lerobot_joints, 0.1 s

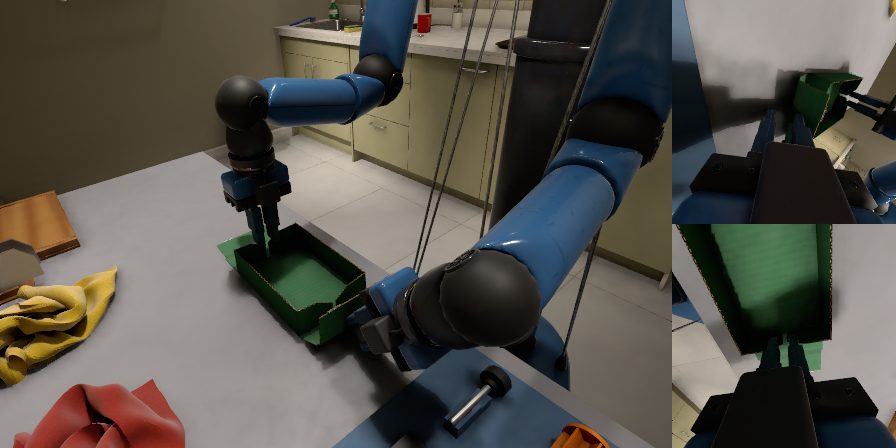R joints -13 12 91 0 -103 -78, 499 -119 848, 1 0 -100, 100 2 1, 16. L joints 11 11 80 44 -98 -7, 494 145 836, 2 -69 -72, 1 -72 69, 26. Torso joints 715. Base. Camera 721 437 1229, -47 -71 -53, -81 58 -6
{"right_j1.pos": -13.0, "right_j2.pos": 12.3, "right_j3.pos": 91.0, "right_j4.pos": -0.2, "right_j5.pos": -103.1, "right_j6.pos": -78.1, "right_grip.pos": 17, "left_j1.pos": 11.5, "left_j2.pos": 10.7, "left_j3.pos": 79.9, "left_j4.pos": 43.5, "left_j5.pos": -97.6, "left_j6.pos": -7.1, "left_grip.pos": 27, "t1.pos": 715.5, "forward.pos": 0.0, "left.pos": 0.0, "turn_left.pos": 0.0}

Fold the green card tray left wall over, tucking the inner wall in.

{"right_j1.pos": -12.9, "right_j2.pos": 12.1, "right_j3.pos": 88.9, "right_j4.pos": 0.0, "right_j5.pos": -101.3, "right_j6.pos": -78.2, "right_grip.pos": 16, "left_j1.pos": 10.4, "left_j2.pos": 10.9, "left_j3.pos": 79.4, "left_j4.pos": 43.8, "left_j5.pos": -96.8, "left_j6.pos": -6.4, "left_grip.pos": 27, "t1.pos": 714.3, "forward.pos": 0.0, "left.pos": 0.1, "turn_left.pos": 0.0}
